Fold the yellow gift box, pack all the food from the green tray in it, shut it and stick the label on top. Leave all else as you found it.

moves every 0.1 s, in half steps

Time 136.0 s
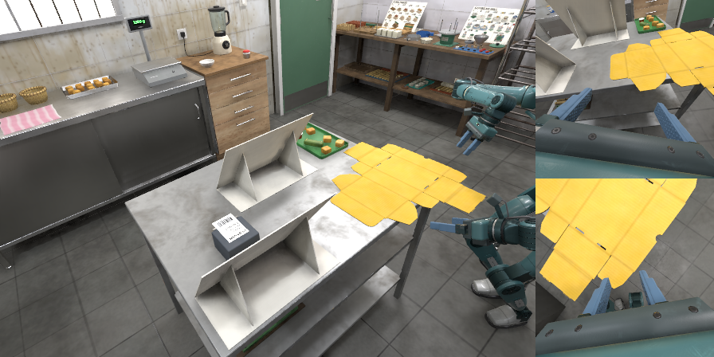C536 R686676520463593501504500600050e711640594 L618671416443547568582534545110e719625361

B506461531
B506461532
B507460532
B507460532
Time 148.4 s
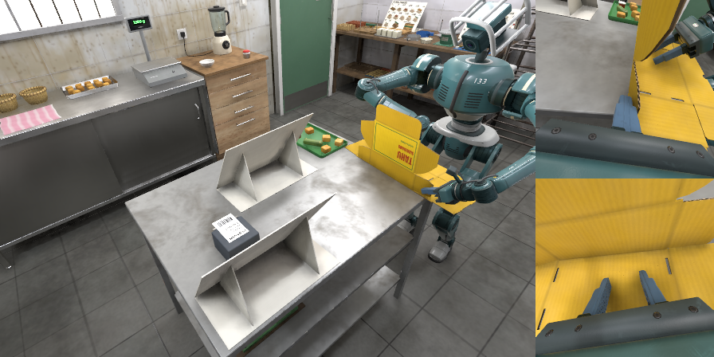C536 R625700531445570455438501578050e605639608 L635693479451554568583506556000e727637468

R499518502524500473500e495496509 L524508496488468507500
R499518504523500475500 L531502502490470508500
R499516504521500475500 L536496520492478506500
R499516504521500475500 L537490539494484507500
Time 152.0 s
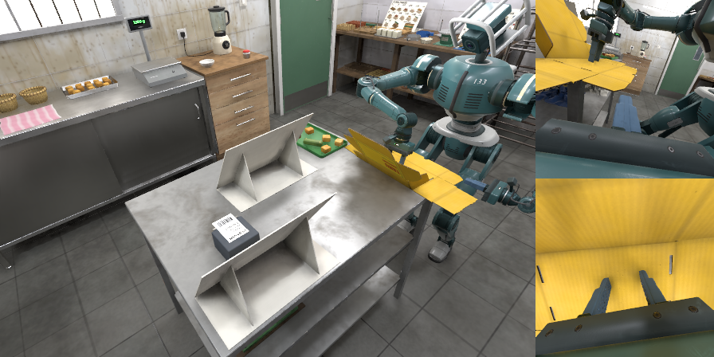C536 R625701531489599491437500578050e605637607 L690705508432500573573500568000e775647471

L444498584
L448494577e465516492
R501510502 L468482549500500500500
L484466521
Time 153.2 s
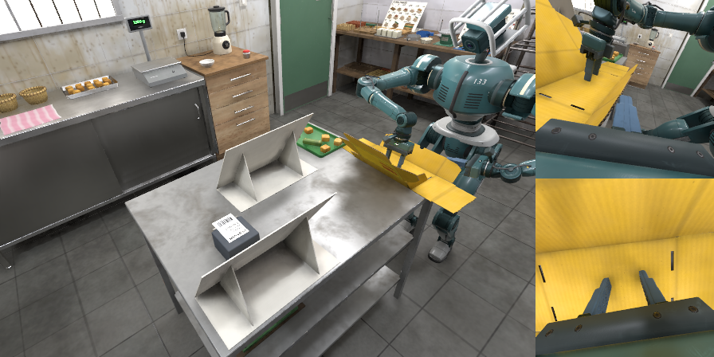C536 R624701531489599491438500578050e605637607 L672686520430516569570500571000e775640469

L452484479484490481500e470466488
L448490479483484479500
L447500481479480478500
L448508484480480476500
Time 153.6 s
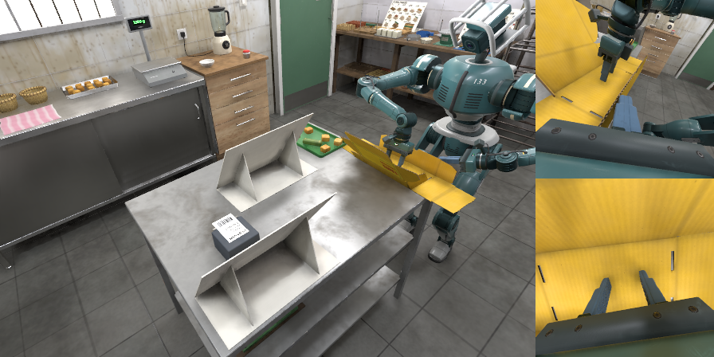C536 R624701531488599491438500578050e605637607 L662683516427535559563500578000e768632467

L454514485480486474500
L462518486482494476500
L471520484484500481500
L479520486490504485500
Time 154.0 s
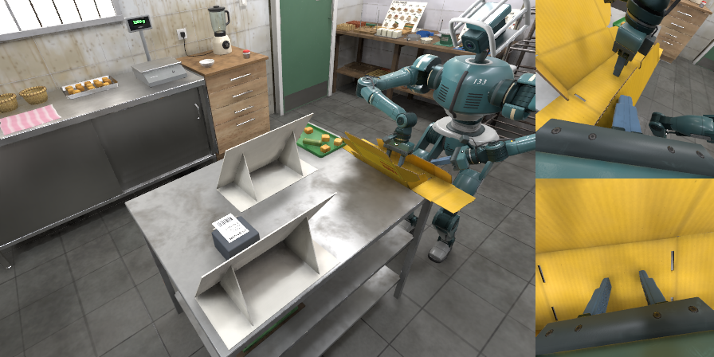C536 R624701531488599491438500578050e605637607 L654685513432554549558500581000e753616467

L486516490494504492500
L495510495497502497500
hold
hold
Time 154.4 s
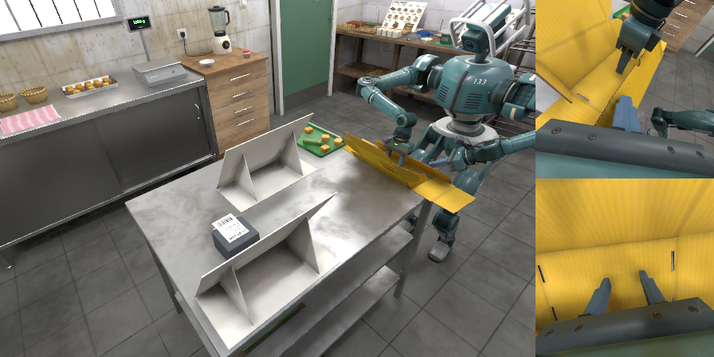C536 R624701531489599491438500578050e605637607 L653687512435558549560500580000e749613467

R504510501495500495500 L509494507513504514500
R504510501490500491500 L522486512524510525500
R504510501488500491500 L540490507521518522500
R504512501486498490500 L552500500511526513500
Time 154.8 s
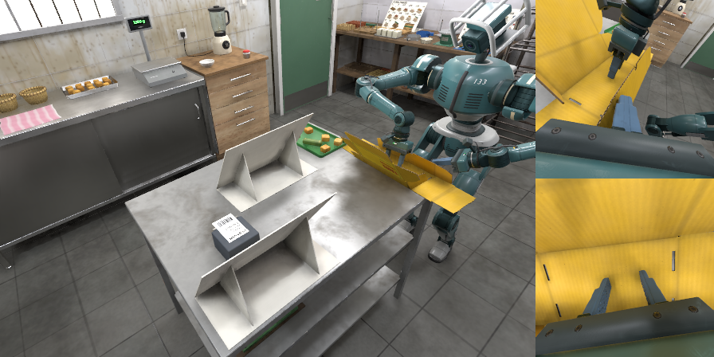C536 R624700531492599485438507578050e604638610 L657684514432543560566499575000e759627466

R504512501484500489500 L556514493499532502500
R504514501487500488500 L558528485489532493500e518504503
R503516503487500488500 L555538480483530487500e516508502
R503516503487500488500 L549542474481526485500e510508501
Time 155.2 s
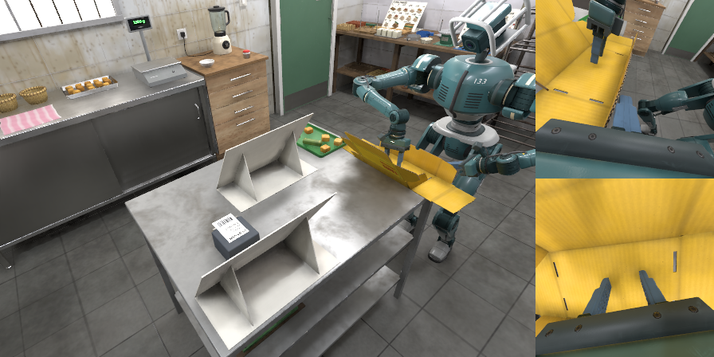C536 R624700531498597475439518577050e603640617 L670689512448548571581501559000e765629466

R504518501490500491500 L522536458485516488500
R504520501 L494526446489506493500
L467510456495502496500
L447494473
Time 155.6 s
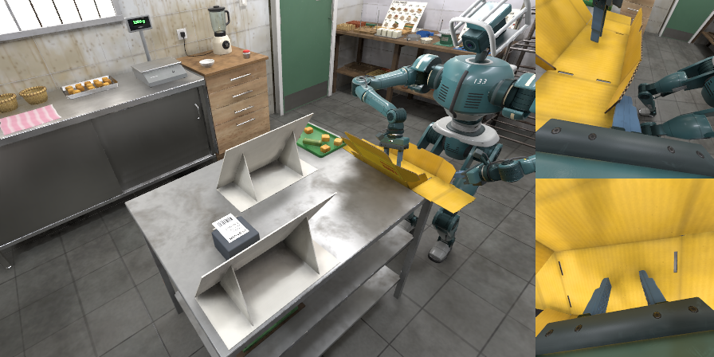C536 R624699531500596471439523576050e602640619 L670694503457557570585500553000e761630466

L438484498
L439482519498498499500
L448486538
L458492549
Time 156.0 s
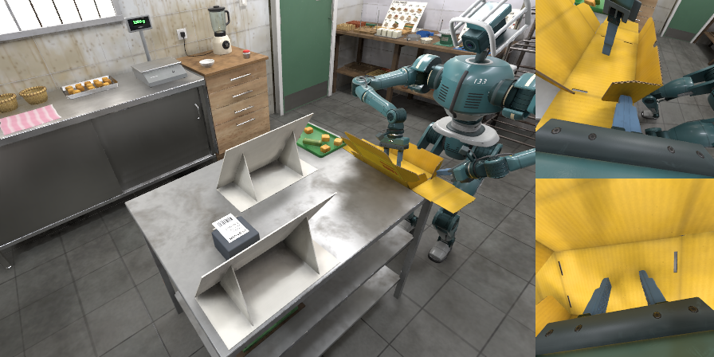C536 R624699531500596471439523576050e602640619 L658691506457558569585500553000e750628465

L470506550e460496502
L479516548e468496502
L490518543
L499514533
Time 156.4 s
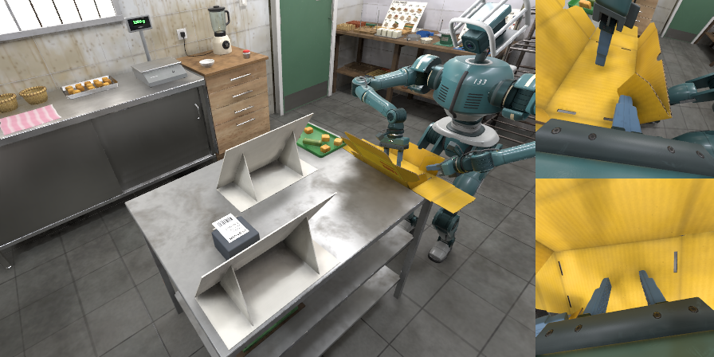C536 R624699531500596471439523576050e602641619 L653693516457558569585500553000e743628465

L502510521
L501506511
L499504504
hold
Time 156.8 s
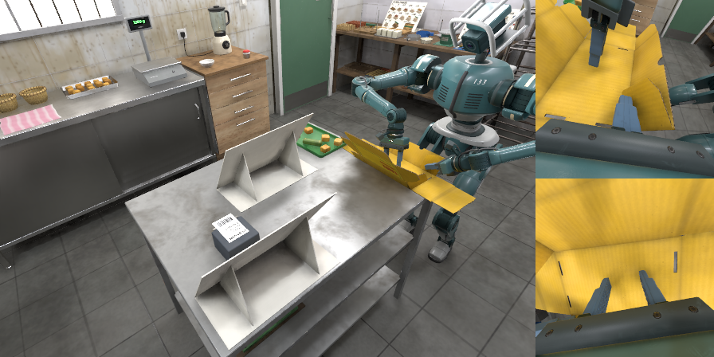C536 R624699531500596471439523576050e602641619 L654694519457558569585500553000e742628465

hold
L499502498
L498498485
L496494468
L498490446
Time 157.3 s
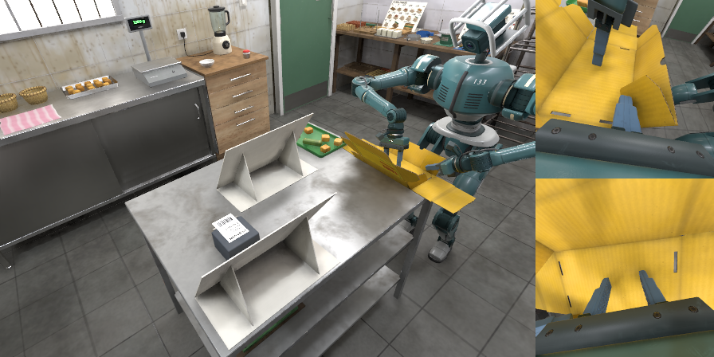C536 R624699531500596471439523576050e602641619 L653693516456558569585500553000e743628465

L501490434
L503492453
hold
hold
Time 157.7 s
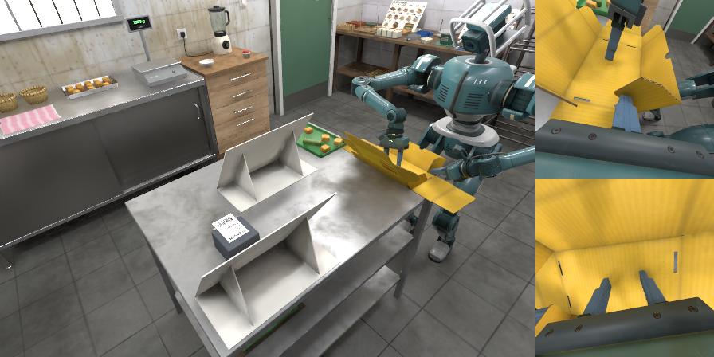C536 R624699531500596471439523576050e602641619 L654691507457558569585500553000e746629465

L498502499
hold
hold
L497504497
hold
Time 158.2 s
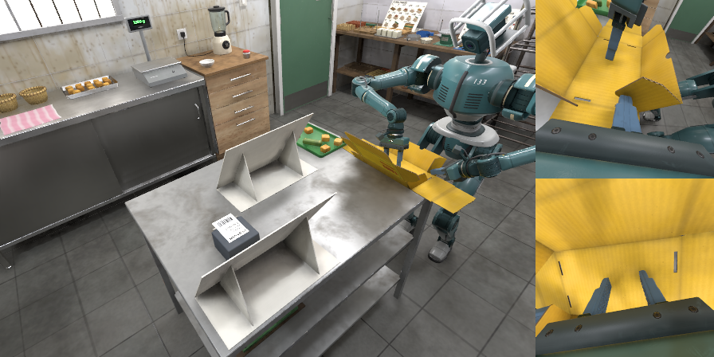C536 R624699531500596471439523576050e602641619 L654692507456558569585500553000e746629465

hold
hold
L494484484511500505540
L491468466520500512540
L486460459523500515540
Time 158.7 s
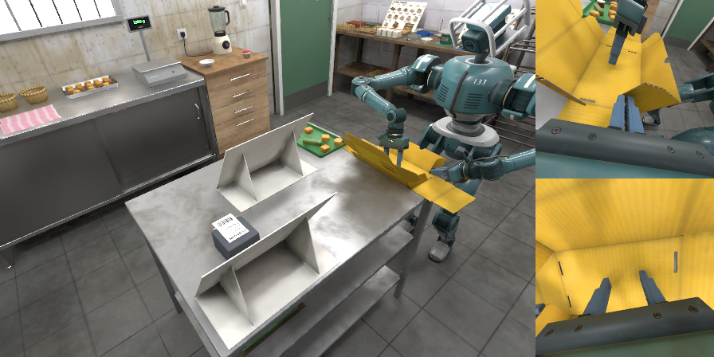C536 R624699531500596471439523576050e602641619 L653688503454551573585500553009e747631465

L480456468525500515540e496518499
L467454485529500516540e481520501
L454454500531500517540e470526502
L447458510531500515540e462530504
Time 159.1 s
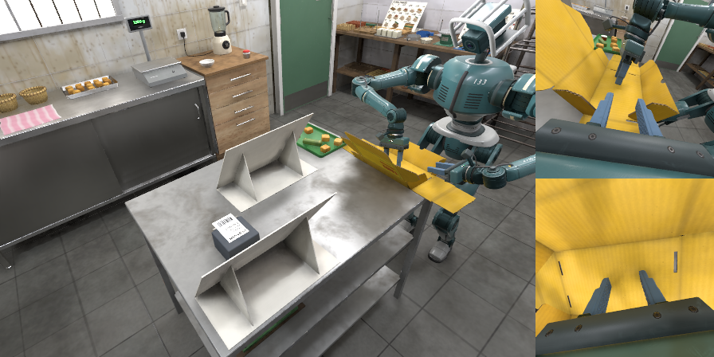C536 R624699531500596471439523576050e602641619 L647678500450529581585499553045e744636465

L443462518530500512540e457528507
L441480525521500508540e450522509
L440496531510500501540
L439506535506498493539
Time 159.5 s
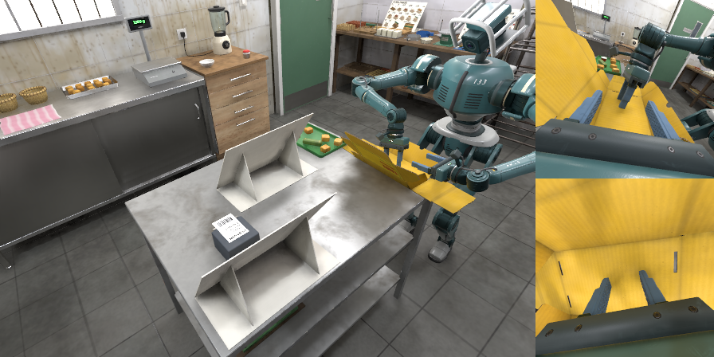C536 R624699531500596471439523576050e602641619 L634673505449514585585496552081e733641467

L445510535507498491500
L467520530508500488500
L491524525508500486500
L518522524
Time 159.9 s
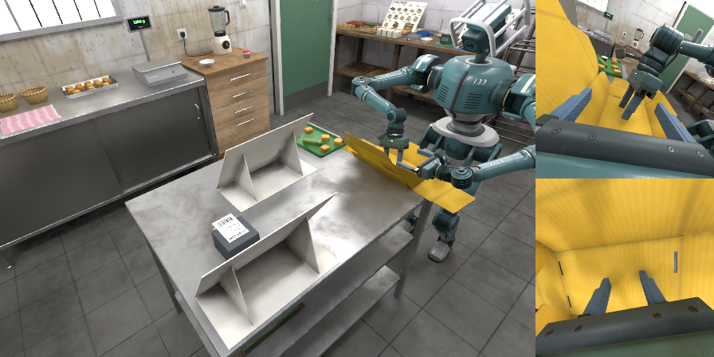C536 R624699531500596471439523576050e602641619 L627674511449514585584487552110e725642469

L536520528
L544518529505500495500e538500490
L546516527508502492500
L543508526508502492500
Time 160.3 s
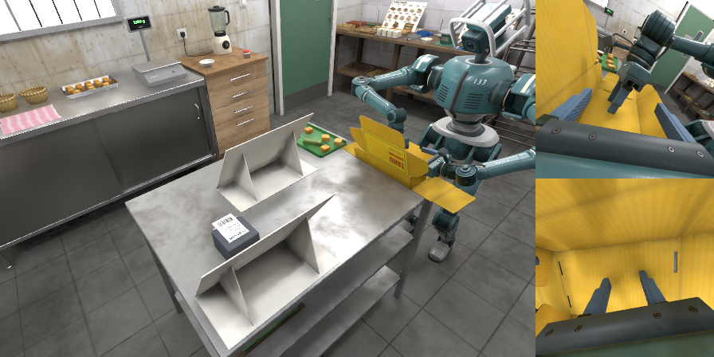C536 R624699531500596471439523576050e602640619 L634677516449515585584484553110e733641467

L537514523506500493492
L522518512499500504500
L504518501494502513485
L491512495495500511500
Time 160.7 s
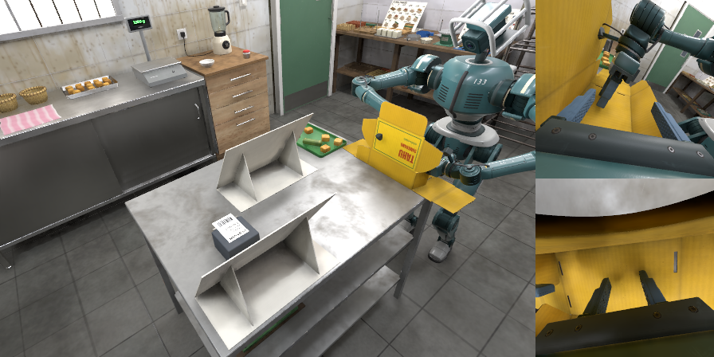C536 R624699531500596471439523576050e602641619 L641679520450514585584484552098e737643466

L488508492499500504484
L488508492499500502500
L486508490496500505484
L486510490493500511500
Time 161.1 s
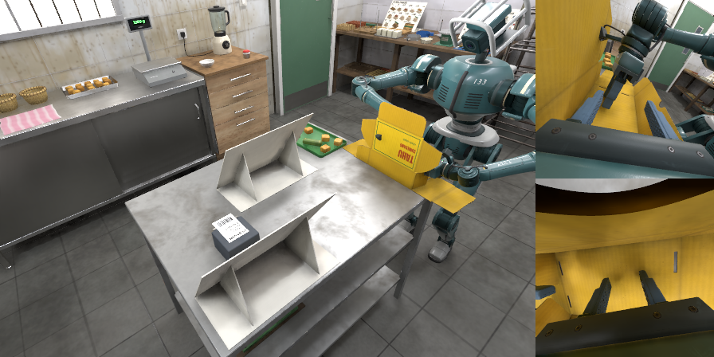C536 R624699531500596471439523576050e602641619 L639680519449514585584489553073e735644467

L486510492492500514487
L488516497494500513500
L489520501495500509491
L490526506
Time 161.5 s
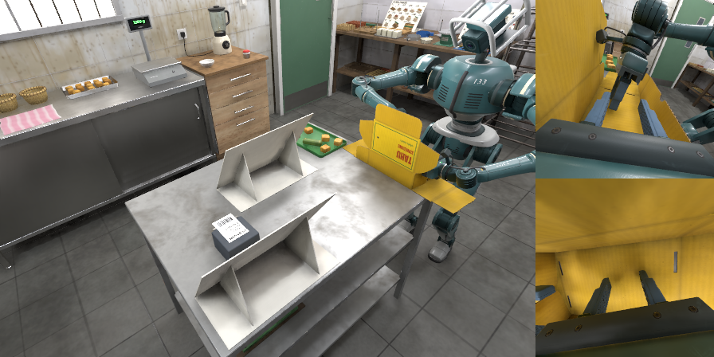C536 R624699531500596471439523576050e602640619 L636681518448515584585499553046e734646467

L493528509
L496528507
hold
hold
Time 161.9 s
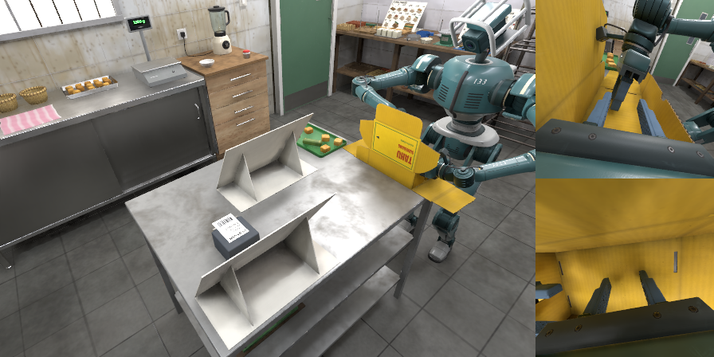C536 R624699531500596471439523576050e602641619 L635682519448516584585501553046e732646468

hold
R506486508 L502522501506500502500
R508448517502500494460
R506420522498506491460
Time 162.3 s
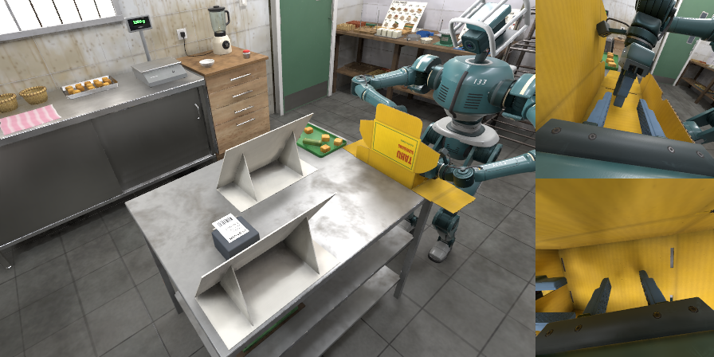C536 R625695533501596472439523576049e602638621 L635682519448517584585501553046e732646467

R504416530498514485460
R498432545499528473461
R497448555500538463500
R498460560501544457500
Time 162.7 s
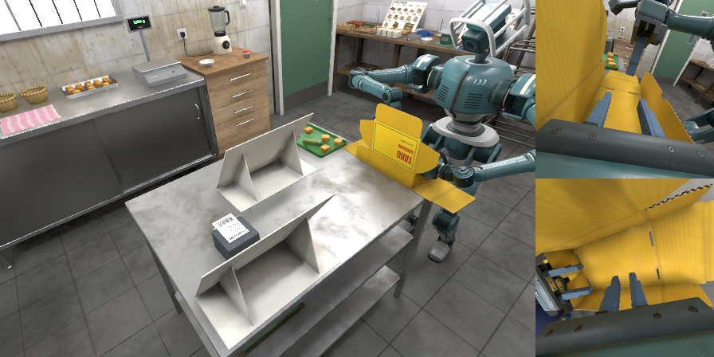C536 R625679542512594469460533585012e601634632 L635682519448517584585501553046e732646467

R501468558502546455500
R505482557502546455500
R511494557500546456500
R516502556500546456500
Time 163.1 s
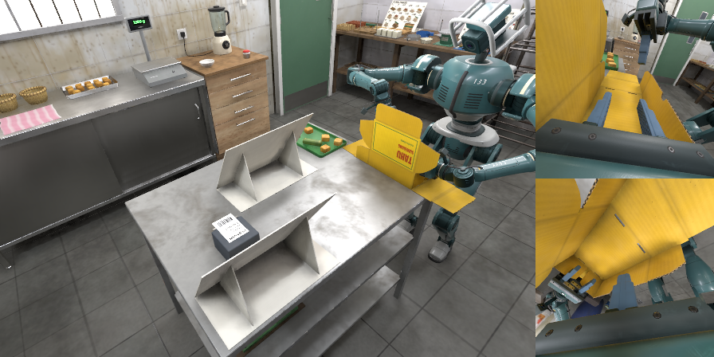C536 R626674555531587462503539592000e603636650 L635682519448517584585501553046e732646467

R518506557501544457500e529508591
R518510555501544457500e535502591
R518510555501546457500
R517516552500546456500
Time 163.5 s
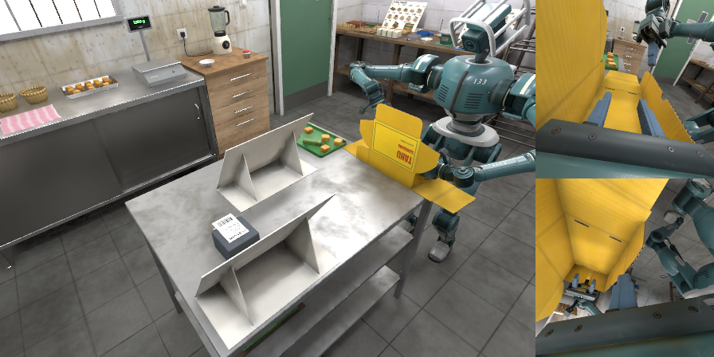C536 R631675567542576450545530584000e611638670 L635682519448517584585501553046e732646467

R513524545499544458500
R506548531500542461500
R498570516502540463500
R490580506501536465500
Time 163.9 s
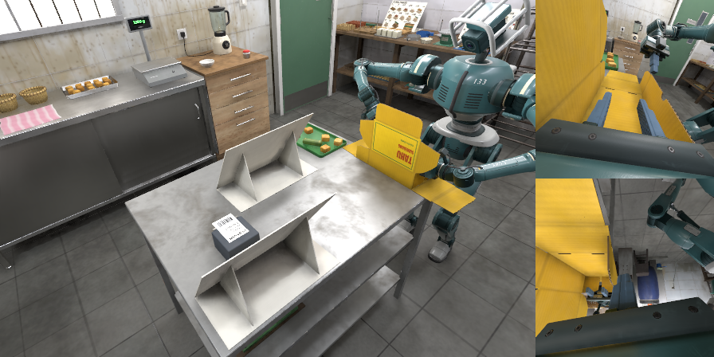C536 R632685575544563436576511564000e620638683 L635682519448517584585501553046e732646467

R484576498500530471500
R468552487500516484500
R451526474
R448508457
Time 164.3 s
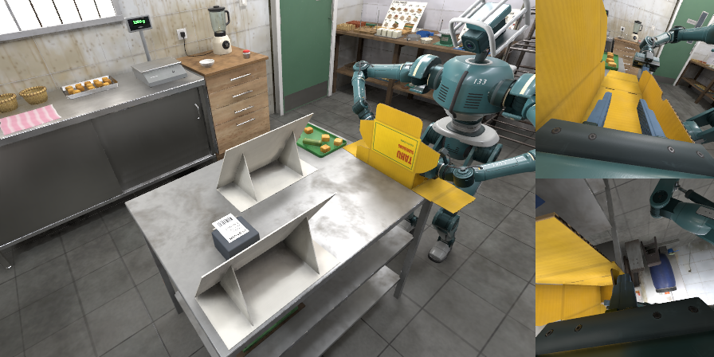C536 R626696572544557430585500553000e618642681 L635682519448517584585501553046e732646467

R456502442
R475500431
R497500427e468510443
R520502433500502500500
